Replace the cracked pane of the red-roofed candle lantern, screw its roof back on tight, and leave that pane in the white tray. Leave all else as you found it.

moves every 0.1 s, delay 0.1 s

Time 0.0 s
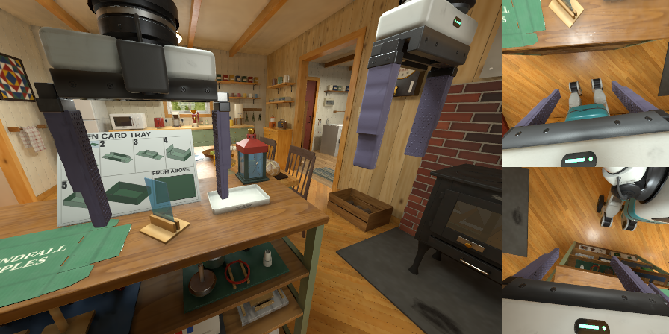C518 R548521312500600499411500455128e597489266 L471535299499600499590501544128e422500252 E474519

hold
R500498500 L500498500
R500494500e500494500 L500494500e500494500
R500489500e501489500 L500489500e499488500
R500485500e501484500 L500485500e499484500
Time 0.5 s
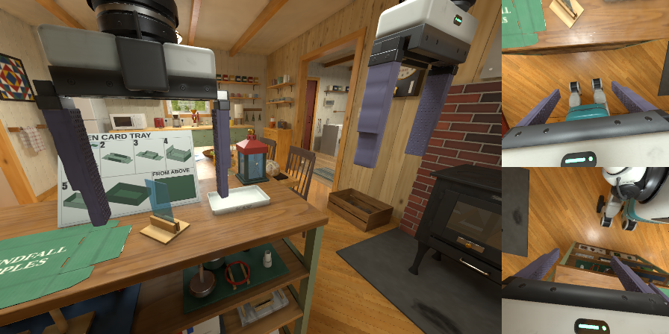C518 R548521312501600499411500455128e597490266 L471534299499600499590502544128e422501252 E474519

R500480500e500481500 L500480500e501481500
R500475500e498478500 L500475500e503478500
R500474500e497477500 L500474500e503478500
R500478500e499479500 L500478500e501479500
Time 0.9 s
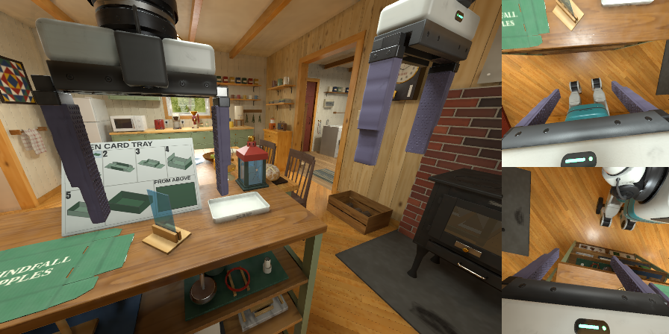C518 R548519312500600499411500455128e596490266 L471533299499600499590501544128e423501251 E474519

R500481500e500480500 L500480500e500480500
R500480500e500480500 L500480500e500480500
R500481500e500480500 L500481500e499480500
R500481500e500480500 L500481500e499480500
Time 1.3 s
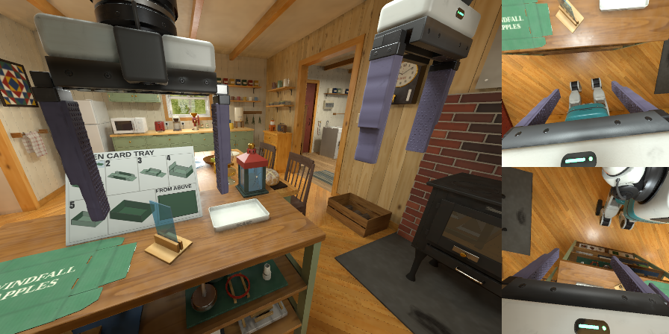C518 R548519312500600499411500455128e596490266 L471533299499600499590501544128e423501251 E474519

R500480500e500480500 L500480500e500480500
R500480500e500480500 L500481500e500480500
R500480500e500480500 L500480500e500480500
R500480500e500480500 L500480500e500480500
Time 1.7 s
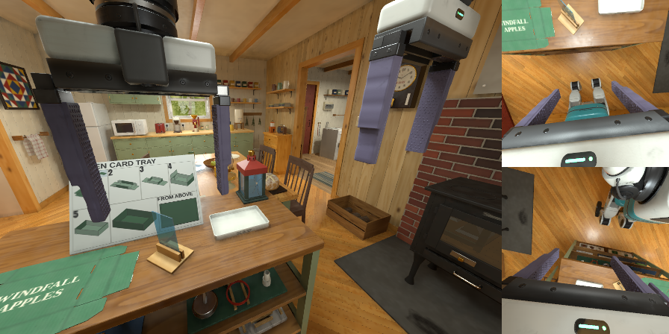C518 R548519312500600499411500455128e596490266 L471533299499600499590502544128e423501251 E474519

R500480500e500480500 L500480500e500480500
R500481500e501480500 L500481500e499480500
R500480500e500479500 L500479500e500479500
R500480500e500480500 L500480500e500480500
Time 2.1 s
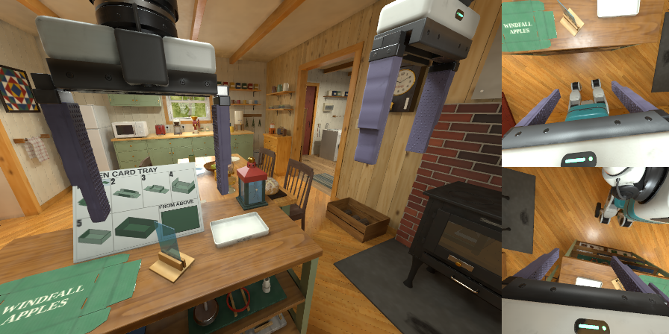C518 R548519312501600499411500455128e596490266 L471533299499600499590501544128e423501251 E474519

R500481500e500481500 L500481500e500481500
R500481500e500481500 L500481500e499481500
R500483500e502481500 L500483500e498481500
R500488500e503483500 L500488500e496483501
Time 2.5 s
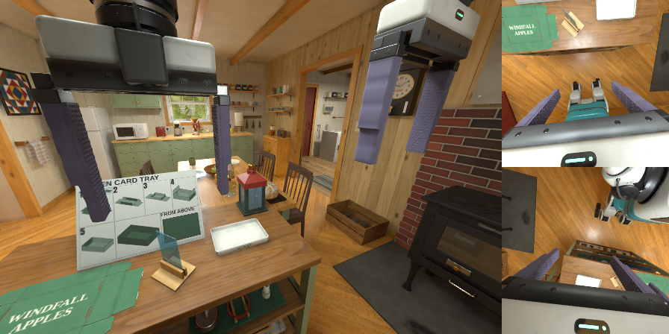C518 R548519312501600499411500455128e596490266 L471533299499600499590501544128e423501251 E474519

R500493500 L500494500
hold
hold
hold
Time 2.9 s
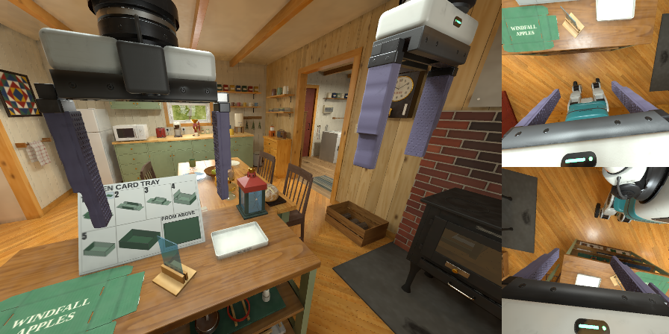C518 R548521312500600499411500455128e597489266 L471535299499600499590502544128e422500252 E474519

L500499500
hold
E506502
E524508
R500500500 E553517
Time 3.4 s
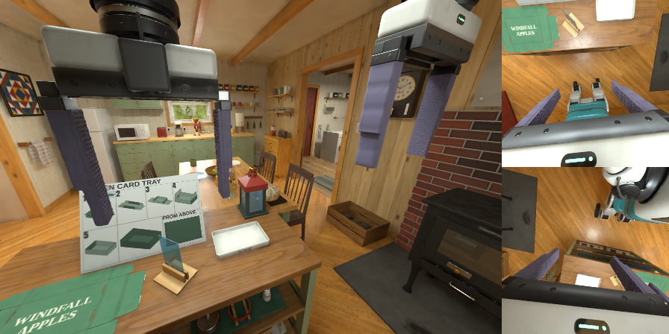C518 R550521311500600499410500456128e597489265 L472534299499600499590501543128e423500253 E475519

E586527
E614537
E635543
E646547
